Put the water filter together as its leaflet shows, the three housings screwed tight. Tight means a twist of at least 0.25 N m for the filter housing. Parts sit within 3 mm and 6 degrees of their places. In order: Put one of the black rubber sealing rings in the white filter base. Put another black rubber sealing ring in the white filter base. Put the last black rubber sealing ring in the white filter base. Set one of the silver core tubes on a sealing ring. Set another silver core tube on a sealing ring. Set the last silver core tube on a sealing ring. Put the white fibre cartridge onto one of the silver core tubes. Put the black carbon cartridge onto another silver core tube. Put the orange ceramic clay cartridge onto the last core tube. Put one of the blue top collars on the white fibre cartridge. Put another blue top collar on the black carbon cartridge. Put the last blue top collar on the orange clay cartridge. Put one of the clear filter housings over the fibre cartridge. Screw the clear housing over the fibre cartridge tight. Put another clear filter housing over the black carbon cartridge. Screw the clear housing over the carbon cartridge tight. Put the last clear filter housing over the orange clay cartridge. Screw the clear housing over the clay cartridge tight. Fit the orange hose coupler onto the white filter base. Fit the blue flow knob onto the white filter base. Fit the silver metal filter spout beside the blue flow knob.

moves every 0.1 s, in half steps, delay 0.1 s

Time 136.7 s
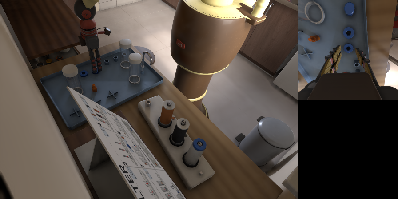C550 R444665439500600500453500588053e498507458

R502532502
R498522500
R502510500
hold
hold
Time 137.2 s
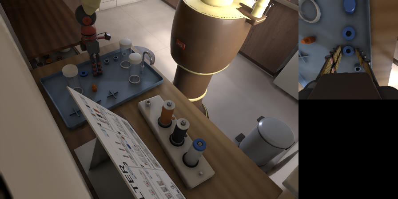C550 R444671439500600500453500588053e496512457

R502496500500500502477
hold
hold
hold
R502496502
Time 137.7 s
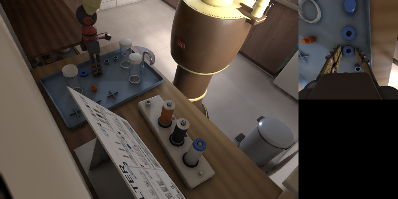C550 R444671439500600500453500588048e497512457

hold
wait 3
R502496500500500500490
hold
hold
hold
